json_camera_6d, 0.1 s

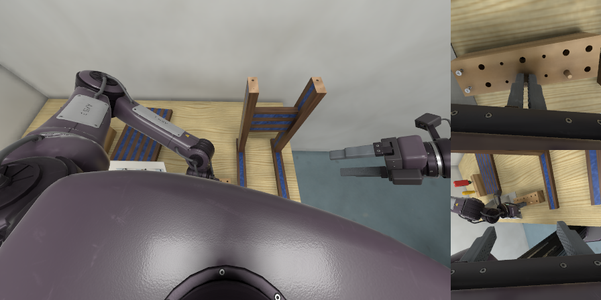R 282 35 364, -69 14 71, 68 46 57, 90. L -80 166 657, 0 43 90, 97 23 -11, 6. Base. Camera 727, 0 -43 -90
{"right": {"position": [0.282, 0.035, 0.364], "rotation": [0.249, -0.874, 0.417, 0.682, 0.464, 0.566], "gripper": 0.090}, "left": {"position": [-0.080, 0.166, 0.657], "rotation": [0.249, -0.873, 0.418, 0.968, 0.226, -0.106], "gripper": 0.006}, "base": [0.000, 0.000, 0.000]}

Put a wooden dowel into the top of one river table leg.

{"right": {"position": [0.282, 0.035, 0.364], "rotation": [0.249, -0.874, 0.416, 0.682, 0.464, 0.566], "gripper": 0.090}, "left": {"position": [-0.080, 0.164, 0.653], "rotation": [0.249, -0.873, 0.418, 0.968, 0.226, -0.106], "gripper": 0.000}, "base": [0.000, 0.000, 0.000]}
